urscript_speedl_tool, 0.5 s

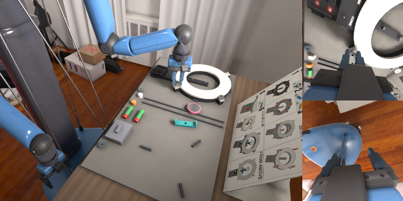R -370 839 416, 0 100 0, -47 0 -88, 94. L 133 567 728, 1 100 0, 99 -1 -14, 22. Base. Camera 1393, 2 69 73, 100 -3 0

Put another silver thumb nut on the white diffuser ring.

speedl(in_tool([0.000, 0.000, 0.000, 0.00, 0.00, 0.00]), a=5) # right
rq_move(0) # right
speedl(in_tool([-0.001, -0.001, 0.006, 0.00, 0.00, 0.00]), a=5) # left
rq_move(254) # left
set_base([0.000, 0.000, 0.000])
